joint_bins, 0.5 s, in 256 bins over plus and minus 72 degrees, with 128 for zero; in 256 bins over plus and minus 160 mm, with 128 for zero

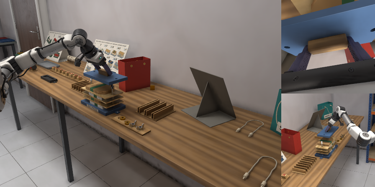R joints -57 90 67 111 -75 -86 -43, 805 9 216, 55 -9 -83, 15 99 -1, 80. Torso joints 554. Base. Camera -11 -850 550, 74 56 -37, 60 -80 -1

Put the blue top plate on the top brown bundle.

122 126 126 125 126 129 136 162 129 128 128 128
